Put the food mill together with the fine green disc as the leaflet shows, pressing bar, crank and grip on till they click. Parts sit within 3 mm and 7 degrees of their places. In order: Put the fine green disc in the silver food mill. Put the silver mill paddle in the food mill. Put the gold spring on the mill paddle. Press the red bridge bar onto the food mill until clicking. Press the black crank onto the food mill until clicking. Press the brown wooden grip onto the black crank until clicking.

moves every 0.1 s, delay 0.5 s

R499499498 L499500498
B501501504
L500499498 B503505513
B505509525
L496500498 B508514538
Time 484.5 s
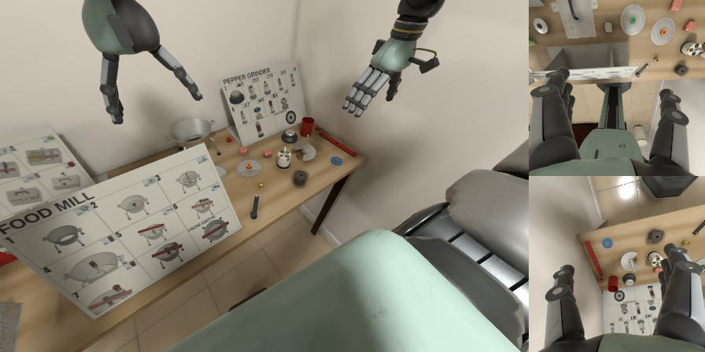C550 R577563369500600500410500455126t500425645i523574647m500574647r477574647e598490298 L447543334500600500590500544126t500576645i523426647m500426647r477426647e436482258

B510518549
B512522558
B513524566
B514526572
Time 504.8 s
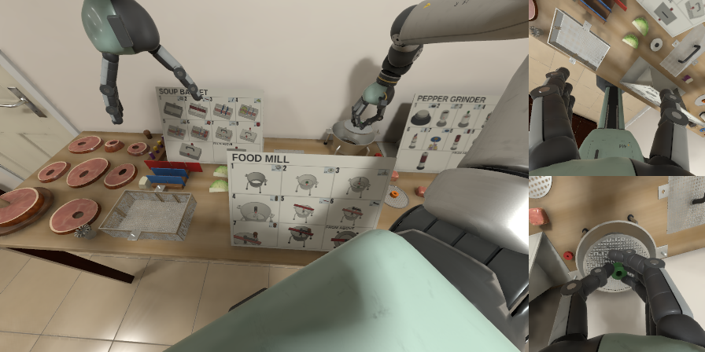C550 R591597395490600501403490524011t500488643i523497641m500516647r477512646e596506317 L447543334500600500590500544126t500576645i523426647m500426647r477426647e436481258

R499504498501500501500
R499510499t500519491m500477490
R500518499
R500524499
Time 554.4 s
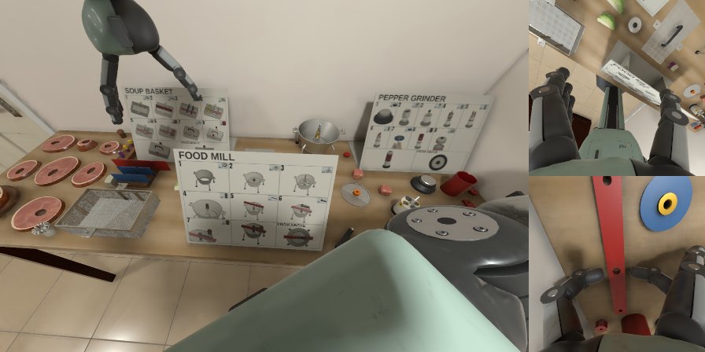C550 R685641309494600500400495505034t500473629i523598633m500525630r477597634e633529270 L447543334500600500590500544126t500576645i523426647m500426647r477426647e436482259

Rt500502501m500497500
Rt500504501m500495500
Rm500495500
Rm500495500
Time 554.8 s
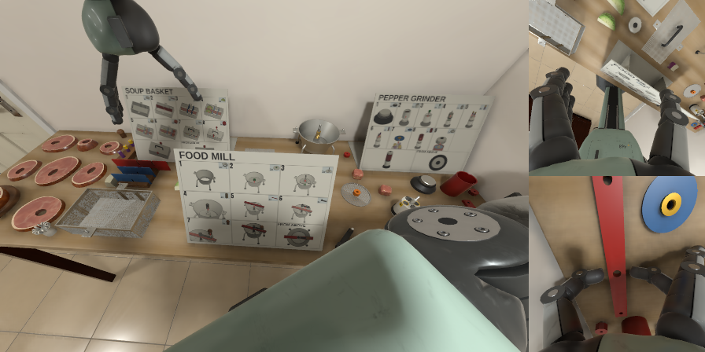C550 R686642309495600500400495505034t500474628i523598633m500525630r477602630e633530270 L447543334500600500590500544126t500576645i523426647m500426647r477426647e436482259

Rt500503501m500495500
Rm500495500
Rt500503500m500495500
Rt500499500m500499499
Rt500501499i500503497m500496498r500497502
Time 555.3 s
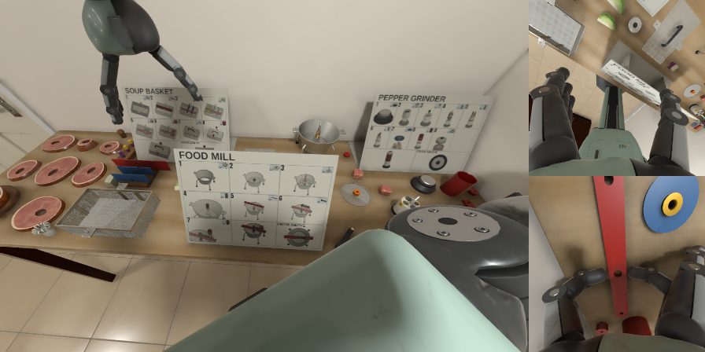C550 R686642309495600500400495505027t500476628i523598633m500521630r477602629e633530270 L447543334500600500590500544126t500576645i523426647m500426647r477426647e436482259

Ri500499501m500495497r500494505
Rt500503500i500497502r500494505
Rt500503500i500496503m500495498r500494505
Rr500494505
Ri500494504r500493505
R498499499r500493504
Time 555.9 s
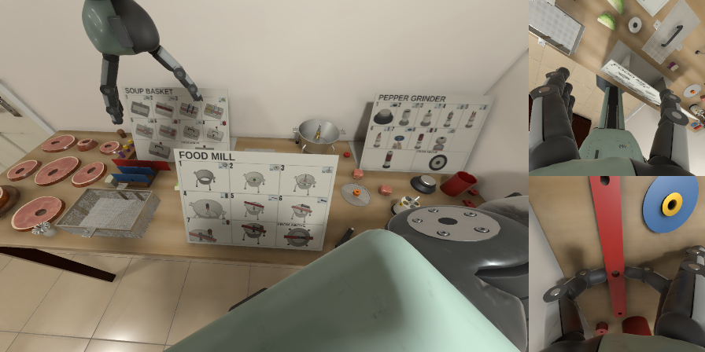C550 R686642309495600500400495505021t500478628i523598633m500517630r477601630e633530270 L447543334500600500590500544126t500576645i523426647m500426647r477426647e436482259

R499496499r500495503
R500493499t500503499i500495503r500494504
R500491499t500504498i500495503m500495498r500493504
R499488499
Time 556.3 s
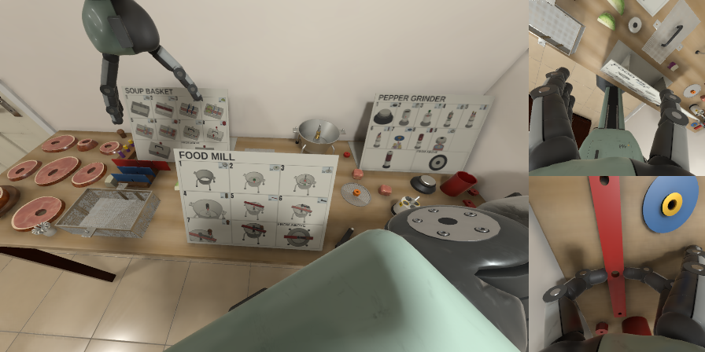C550 R686642309495600500400495505020t500478628i523594636m500516630r477595636e633530270 L447543334500600500590500544126t500576645i523426647m500426647r477426647e436482259

R499485498i500496502
R499483498t500504499r500498501
R499482498i500497502
R500483499
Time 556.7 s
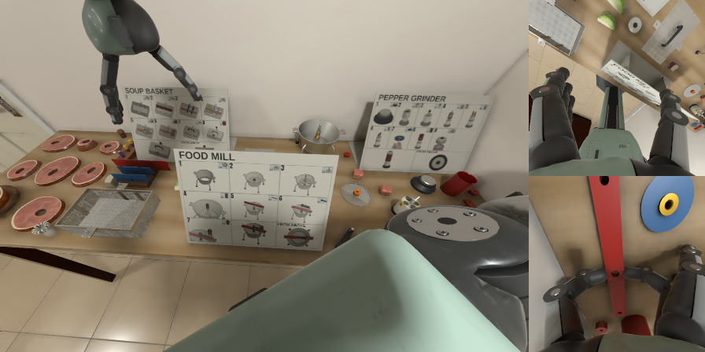C550 R686641309494600500400494505020t500478629i523589639m500516630r477589639e633529270 L447543334500600500590500544126t500576645i523426647m500426647r477426647e436482259

R500487499
R499492499
Ri500500499
hold
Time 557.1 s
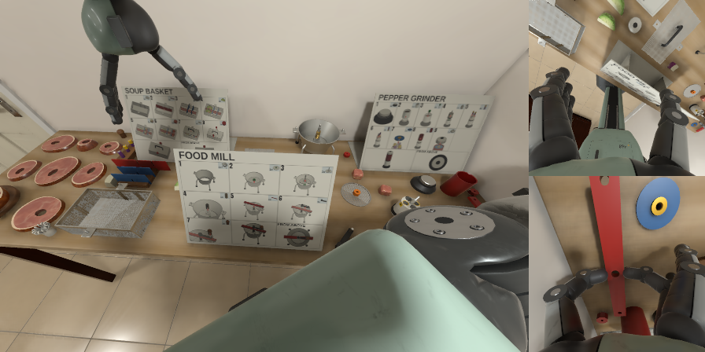C550 R685636309495600500400495505019t500479629i523584642m500516630r477583642e632526269 L447543334500600500590500544126t500576645i523426647m500426647r477426647e436482259

hold
R500490499501498500500i500499500
R500479499501496500500
R499466498500494500500e494485500
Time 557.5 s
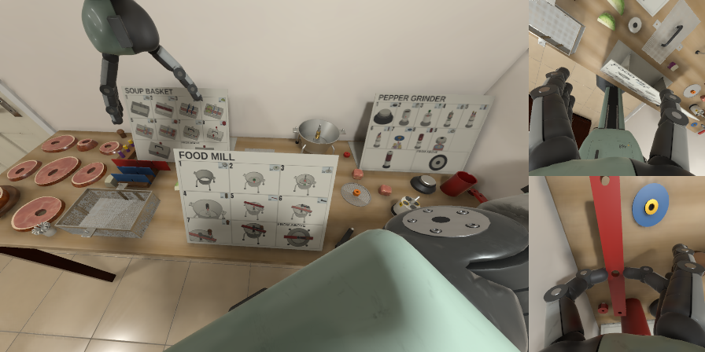C550 R686630309495600500400495505019t500479629i523583643m500516630r477583643e631523269 L447543334500600500590500544126t500576645i523426647m500426647r477426647e436482259

R498457499500492500500
R495450502500490500500
R489450506500488500500
R481455512500488500500
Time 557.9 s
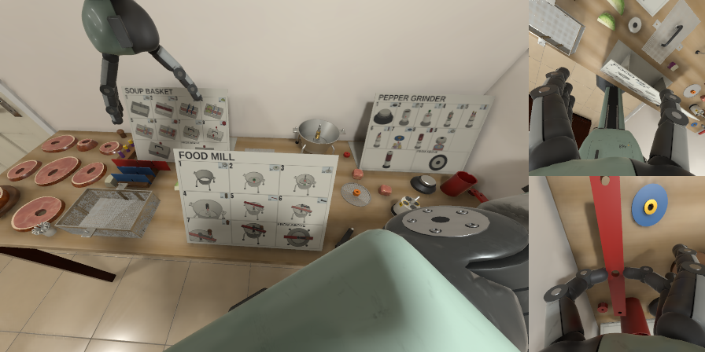C550 R685629309495600500400495504019t500479629i523583642m500516630r477583643e631522268 L447543334500600500590500544126t500576645i523426647m500426647r477426647e436482259

R473462518500488501500
R464472524500488501500
R459482527500487500500
R457490528500487500500
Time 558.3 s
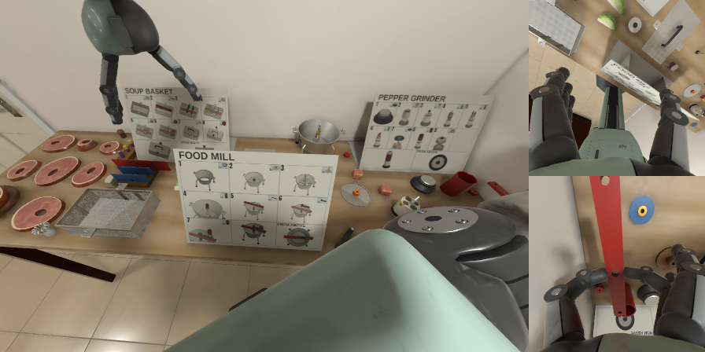C550 R685612309495600499400495492019t500479629i523582643m500516630r477583643e627512268 L447543334500600500590500544126t500576645i523426647m500426647r477426647e436482259

R456493530501487501500
R455495531501486501500
R456495531500486501500
R456495530500486500500
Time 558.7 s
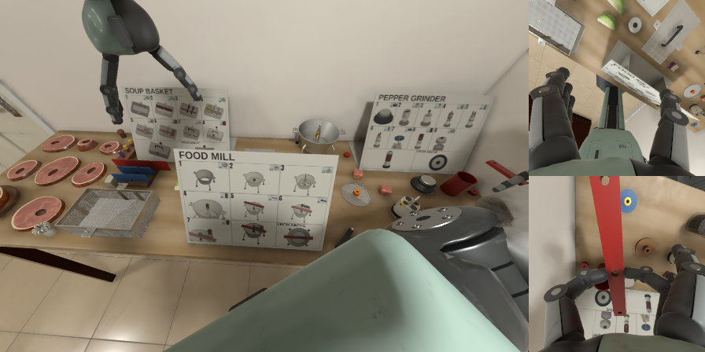C550 R674596317495600498404495474019t500479629i523582643m500516630r477583643e619500269 L447543334500600500590500544126t500576645i523426647m500426647r477426647e436482259

R456496529501486500500
R457495529501486501500
R457495529500486501500
R456495530500486500500
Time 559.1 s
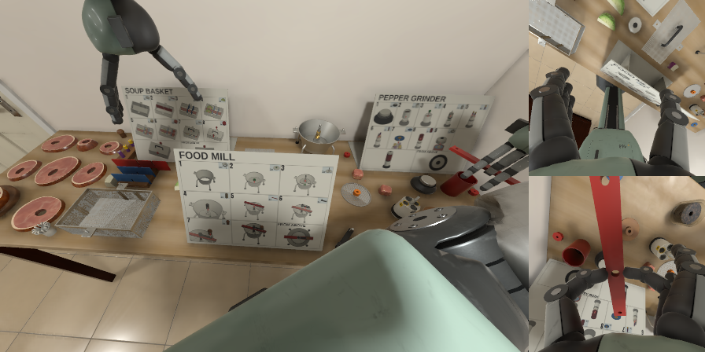C550 R655592331495600498411495455019t500479629i523582643m500516630r477583643e615495271 L447543334500600500590500544126t500576645i523426647m500426647r477426647e436482259

R455495531501486500500
R455495530501486501500
R455495529500486501500e492505526
R455494529501486501500
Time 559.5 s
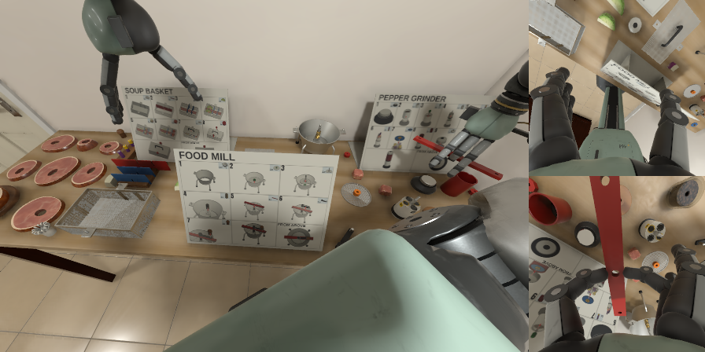C550 R637591344496600497422495437019t500479629i523582643m500516630r477583643e611493277 L447543334500600500590500544126t500576645i523426647m500426647r477426647e436482258

R456495530501487500500t500504498m500495499
R456495530501487500500
R456495530500487500500e480506533
R456494531500487501500
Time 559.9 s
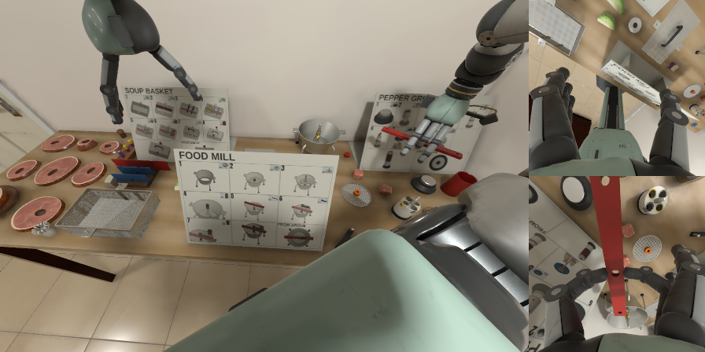C550 R618589358497600496437495422019t500479629i523582643m500516630r477583643e606491287 L447543334500600500590500544126t500576645i523426647m500426647r477426647e436482258

R456496530501487501500e476509533
R455495530501487500500e474510532
R456496528501488500500e471511532
R457499528501488500500e468513532
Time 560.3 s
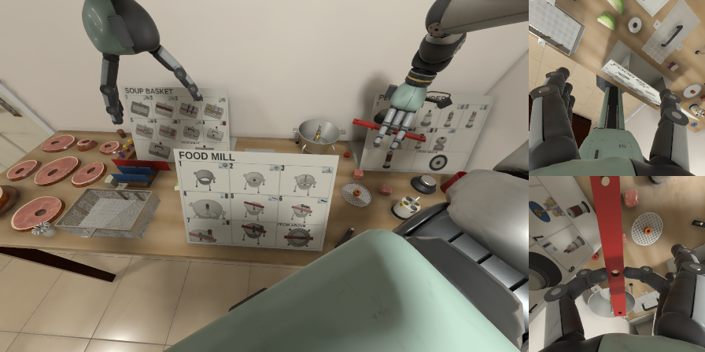C550 R599588372498600496454495411019t500479629i523582643m500516631r477583643e599492299 L447543334500600500590500544126t500576645i523426647m500426647r477426647e436482258

R458504528501489501500
R464511524501491501500e470518528
R471518518500492500500
R483522511501495500500
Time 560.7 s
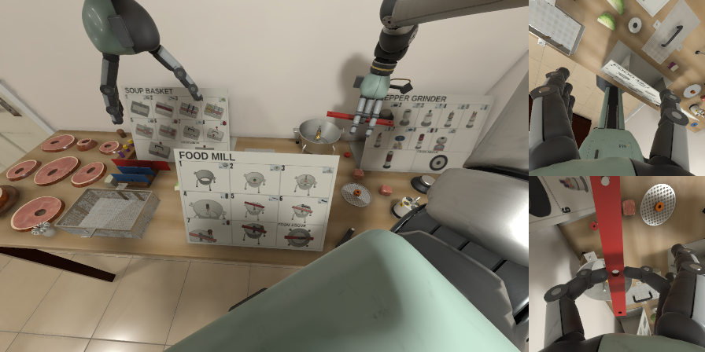C550 R580586386499600495472495404019t500479629i523582643m500516631r477583643e589495313 L447543334500600500590500544126t500576645i523426647m500426647r477426647e436482258

R491521505
R498516499
R500511498
hold
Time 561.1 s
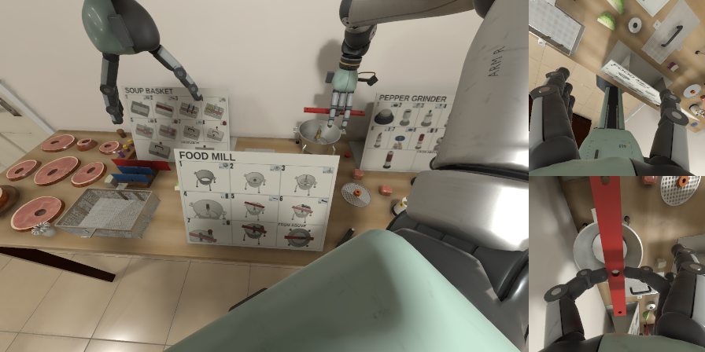C550 R562588398499600495488495401019t500479629i523582643m500516631r477583643e576501325 L447543334500600500590500544126t500576645i523426647m500426647r477426647e437482258

hold
hold
hold
R500504498
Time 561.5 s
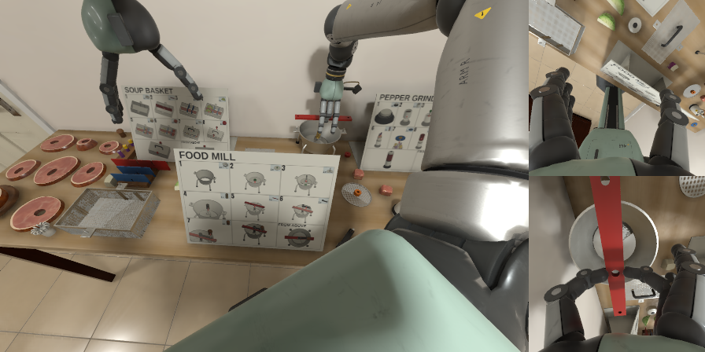C550 R558597401499600495493495400019t500479629i523582643m500516631r477583643e573505329 L448543333500600500590500544126t500576645i523426647m500426647r477426647e437481258

R500508497
R500509497
R500507498
R500507499
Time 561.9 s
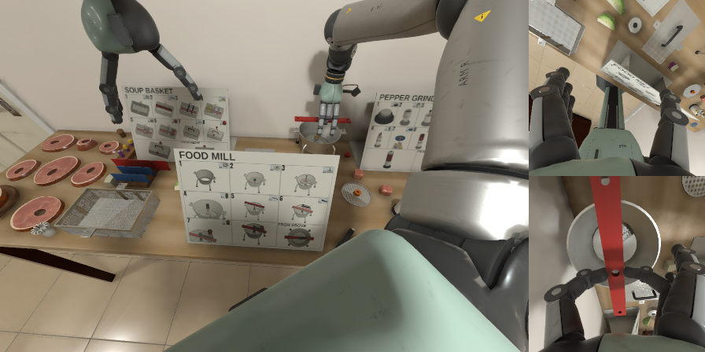C550 R558599402499600496493496400019t500479629i523582643m500516631r477583643e574506330 L447543333500600500590500544126t500576645i523426647m500426647r477426647e437481258

R500507499
R500507499
R500506499
R500505499498500500500
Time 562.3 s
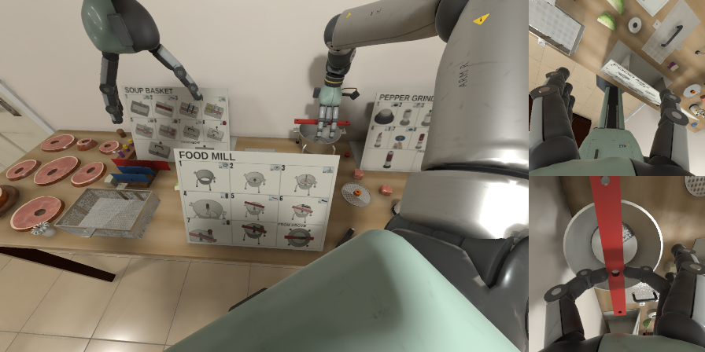C550 R558602401499600496493496400019t500479629i523582643m500516631r477583643e574507330 L448543334500600500590500544126t500576645i523426647m500426647r477426647e437481258

R500505499497500500500
R499506499497500500500
R500506498
R500505498499500500500
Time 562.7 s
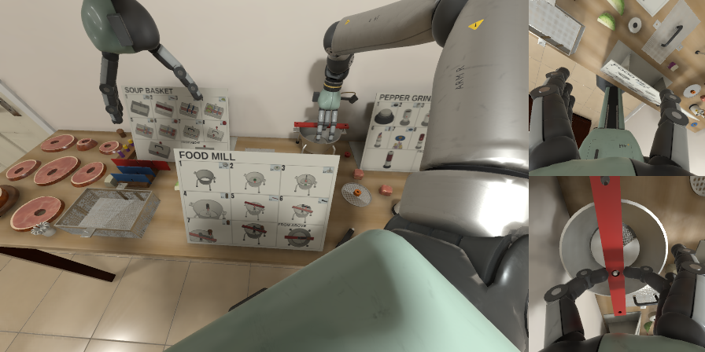C550 R558606402499600496493496400019t500479629i523582643m500516631r477583643e575509331 L448543333500600500590500544126t500576645i523426647m500426647r477426647e437481258

R500504498
R500504498
R500504498t500503499i500500501m500494497
R500504498
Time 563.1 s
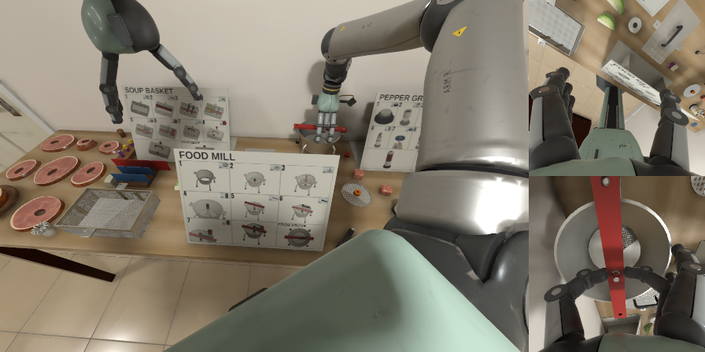C550 R558609402499600492493492401019t500479629i523582643m500516631r477583643e572511333 L448543334500600500590500544126t500576645i523426647m500426647r477426647e437481258

hold
hold
hold
Rt500502499i500498501r500498501
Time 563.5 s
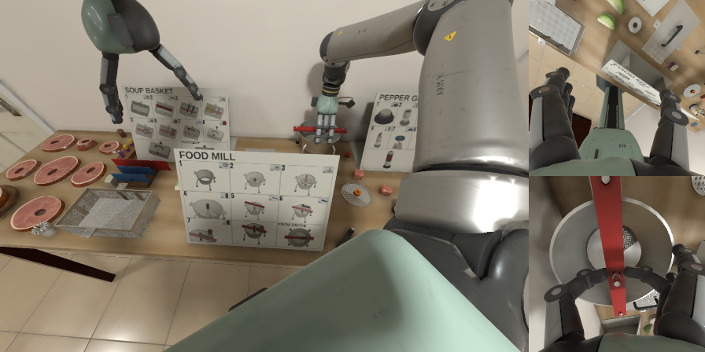C550 R558610402499600491493491401019t500480628i523583642m500516632r477584642e572513334 L448543334500600500590500544126t500576645i523426647m500426647r477426647e437481258

R500502499i500500499m500495498r500501500
R500501499t500501500i500502499r500502499
Ri500503498m500496498r500503498
R500500499i500504498r500504498
R500499499i500504497r500504497
R500498499i500504497r500504497
Ri500504498
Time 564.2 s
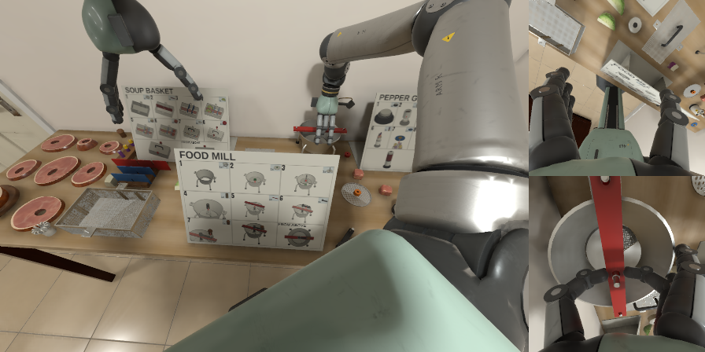C550 R558611402499600490493490401019t500479628i523585641m500516631r477586641e572513335 L448543334500600500590500544126t500576645i523426647m500426647r477426647e437482258

R500497499i500503498r500503498
hold
R499496499i500501499m500496498r500502499
R499495499
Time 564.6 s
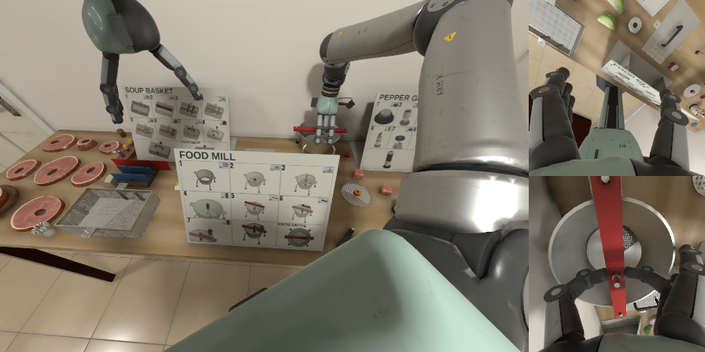C550 R558611402499600491493491401020t500479628i523590639m500517631r477590639e572513334 L448543334500600500590500544126t500576645i523426647m500426647r477426647e437482258

R500495499
R500496498m500497499
hold
hold
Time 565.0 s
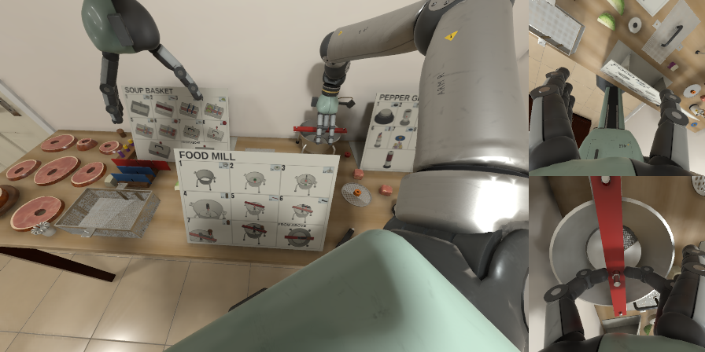C550 R558610402499600491493491401020t500479629i523593637m500517631r477593636e572513334 L448543334500600500590500544126t500576645i523426647m500426647r477426647e437481258

Rt500501500m500498500r500500499
Ri500508493m500500501r500508493
Rt500505501m500496501
Rt500505500m500496500
